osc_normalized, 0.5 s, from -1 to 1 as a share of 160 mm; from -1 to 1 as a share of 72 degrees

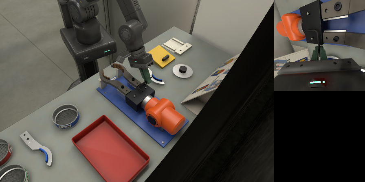R 570 81 91, 49 11 -87, -84 -21 -50, 5. Base. Camera 1059 -277 723, -55 34 -76, 51 86 2

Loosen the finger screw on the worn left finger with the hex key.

[0.001, 0.004, 0.047, 0.000, 0.000, 0.000, 0.92, 0.000, 0.000, 0.000]
